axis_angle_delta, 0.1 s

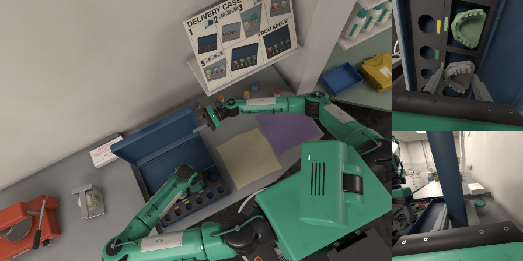R 594 212 153, 0 100 0, 100 0 9, 32. L 370 315 59, 0 -9 -100, 100 0 0, 60. Base. Camera 56 272 1365, 39 -5 -92, -43 -89 -14

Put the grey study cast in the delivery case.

right position: 0.0 -0.1 0.1; rotation: 0.56 0.09 0.82 0.1; gripper: 2.9
left position: 0.0 0.0 -0.5; gripper: 5.4
base: 0.0 0.0 0.0
